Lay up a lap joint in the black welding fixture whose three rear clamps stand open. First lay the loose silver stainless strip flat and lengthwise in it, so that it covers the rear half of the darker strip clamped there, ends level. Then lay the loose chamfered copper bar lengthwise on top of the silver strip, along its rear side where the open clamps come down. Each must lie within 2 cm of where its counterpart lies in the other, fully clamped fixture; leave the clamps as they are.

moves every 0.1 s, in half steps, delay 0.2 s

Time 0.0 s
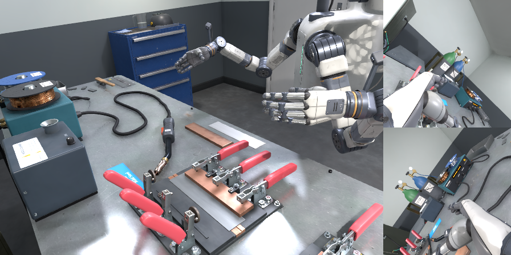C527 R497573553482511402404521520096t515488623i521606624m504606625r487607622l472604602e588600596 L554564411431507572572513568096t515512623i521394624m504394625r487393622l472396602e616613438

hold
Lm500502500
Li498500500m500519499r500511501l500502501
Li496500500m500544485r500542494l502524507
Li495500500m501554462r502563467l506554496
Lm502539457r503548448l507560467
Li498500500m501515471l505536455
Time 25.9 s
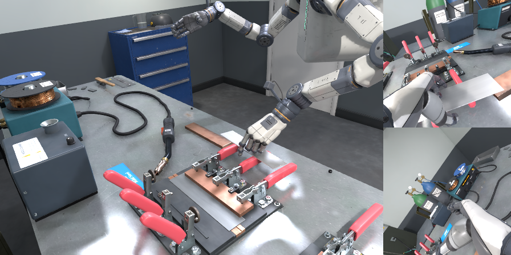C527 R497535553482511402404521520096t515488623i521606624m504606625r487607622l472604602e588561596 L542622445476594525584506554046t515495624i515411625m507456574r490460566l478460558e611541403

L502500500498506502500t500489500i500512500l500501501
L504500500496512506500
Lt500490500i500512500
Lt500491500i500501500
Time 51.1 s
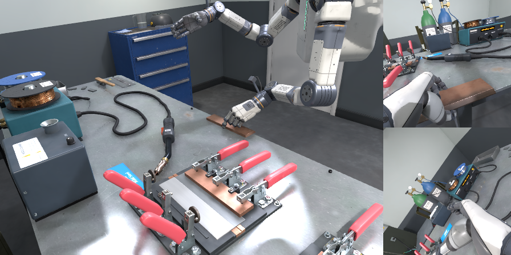C527 R497535553482511402404521520096t515488623i521606624m504606625r487607622l472604602e588562596 L533632514454585526577524558032t513486624i513422625m506457564r491459557l479459552e595581453

L476420454502500500500t506464491m500499500r500499499e482482447
L471430432e485474431
L467444412502500500500
L469456404
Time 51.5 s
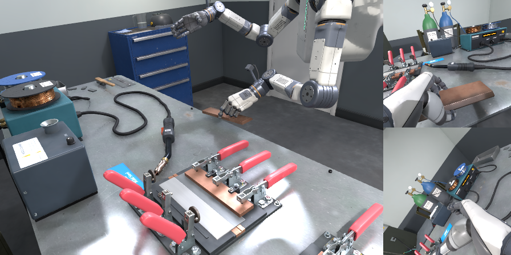C527 R497535553482511402404521520096t515488623i521606624m504606625r487607622l472604602e588561596 L529618508454585527578524559032t513486624i513423625m506455563r490458557l478458551e592579445

L470466400504500500500
L470470400
L470474400502500500500
L470476398502500498500
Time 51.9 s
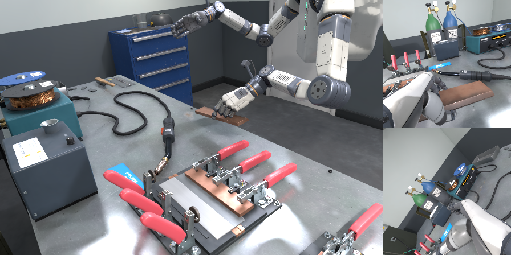C527 R497535553482511402404521520096t515488623i521606624m504606625r487607622l472604602e588561596 L522610487455585528578522559033t513486624i513423625m506455563r490457556l478458551e591569426

L470478398
L471480404
L479484427500498500500
L489488455e491456481
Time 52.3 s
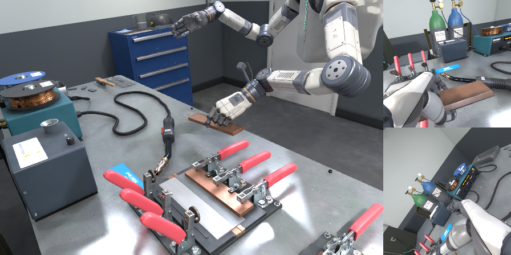C527 R497535553482511402404521520096t515488623i521606624m504606625r487607622l472604602e588561596 L515606465457585530578519559033t513486624i513423625m506455563r490457556l478458551e591553410

L492492469e479456486
L492492473500500500500e467448486
L492492469e465442489
L493490462e475448492
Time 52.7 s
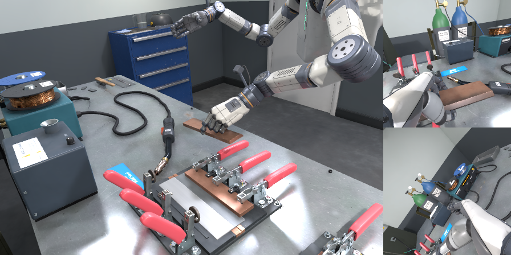C527 R497535553482511402404521520096t515488623i521606624m504606625r487607622l472604602e588561596 L511605453457585530578519559032t513486624i513422625m506455563r490457556l478458551e589541404

L488486453e487454493
L481488435502498500500e501456490
L474488414e511460489
L470488400502500500500e517462489
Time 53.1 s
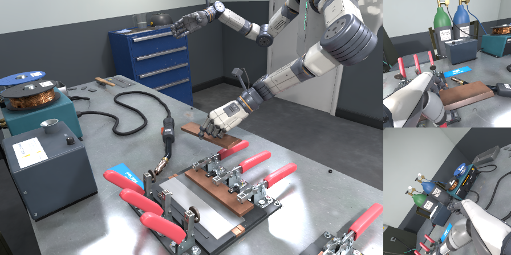C527 R497535553482511402404521520096t515488623i521606624m504606625r487607622l472604602e588561596 L509605446458585530579518559032t513486624i513423625m506455563r490457556l478458551e583531402

L470486398502500498500
L468486394
L468488396502500500500
L468492396
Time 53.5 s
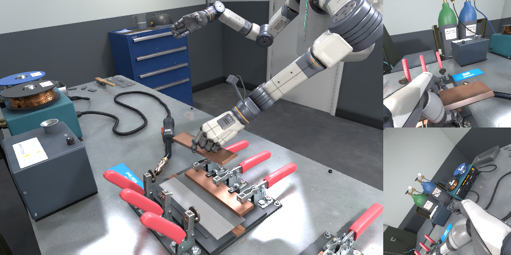C527 R497535553482511402404521520096t515488623i521606624m504606625r487607622l472604602e588561596 L503605425459586531579516560032t513486624i513422625m506455563r490457556l478458551e586523399

L468498400
L474514426500498500500
L482530451502496500500
L487540467
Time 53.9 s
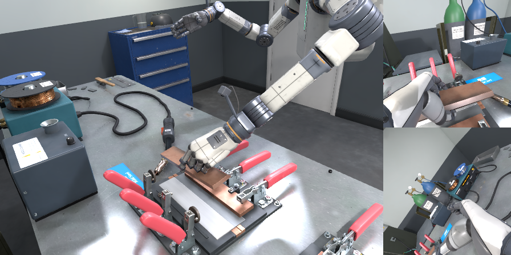C527 R497535553482511402404521520096t515488623i521606624m504606625r487607622l472604602e588561596 L495605403460586533579514559032t513486624i513422625m506455563r490457556l478458551e585524400

L492542477500494500500
L495538484500492500500
L494524494
L498514494
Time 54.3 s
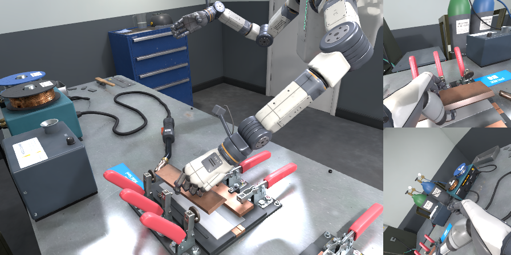C527 R497535553482511402404521520096t515488623i521606624m504606625r487607622l472604602e588561596 L493616394462587532578511561032t513486624i513422625m506455563r490457556l478458551e583537403

L500502496500498502500
hold
hold
L500488500t507464490i506535489
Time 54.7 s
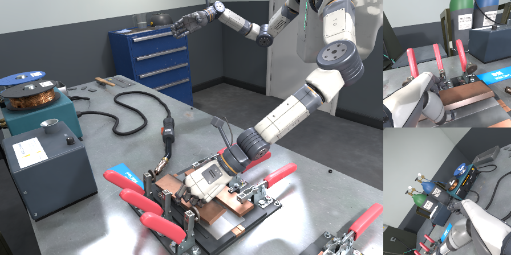C527 R497535553482511402404521520096t515488623i521606624m504606625r487607622l472604602e588561596 L492622394461586532577511563032t513486624i513422625m506455563r490457556l478458551e584545407

hold
hold
L500490498500502502500
L498492496500504502500
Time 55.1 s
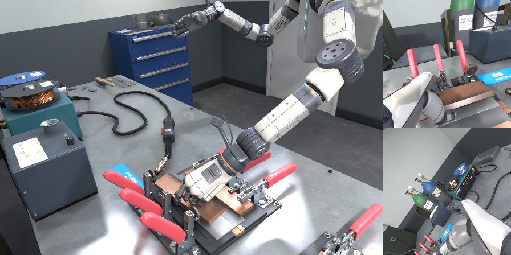C527 R497535553482511402404521520096t515488623i521606624m504606625r487607622l472604602e588561596 L492621394460586532576512564032t514485624i513422625m506455563r490457556l478458551e584545407

L499496492500506500500
L499496488498506500500
L499494488498506502500t504466491
L497494490500506502500
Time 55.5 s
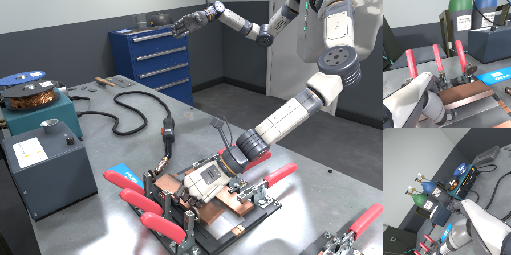C527 R497535553482511402404521520096t515488623i521606624m504606625r487607622l472604602e588561596 L492622393461586533578512561032t515485624i513422625m506455563r490457556l478458551e585549409

L498496494
L500496496
L502498498
L502498500
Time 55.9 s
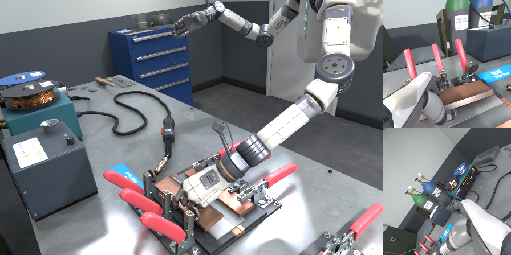C527 R497535553482511402404521520096t515488623i521606624m504606625r487607622l472604602e588561596 L491623392463586534581512558032t514485624i513422625m506455563r490457556l478458551e584554413

L500498500
L500498498
L500500498
L502500498
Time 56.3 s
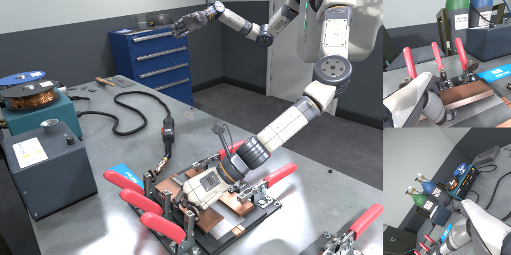C527 R497535553482511402404521520096t515488623i521606624m504606625r487607622l472604602e588561596 L492625392463586534580512558032t514485624i513422625m506455563r490457556l478458551e583555414

L502502498
L502490500
hold
hold
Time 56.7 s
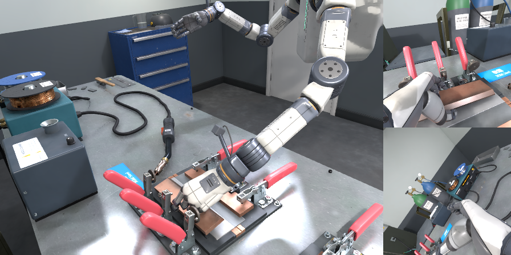C527 R497535553482511402404521520096t515488623i521606624m504606625r487607622l472604602e588561596 L491626391462586535580512558032t515485624i514422625m506455563r490457556l478458551e582556415

hold
hold
hold
hold
